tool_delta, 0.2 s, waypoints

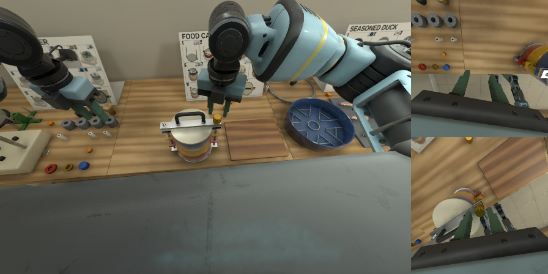R 39 327 278, 0 100 0, 97 0 -26, 34. L -327 323 257, 0 100 0, 99 0 -14, 43. Base. Head -6 60. Camera 556, 0 87 50, 100 0 0

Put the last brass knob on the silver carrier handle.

R514501491500500485503 L501500501 B500500500 E501500
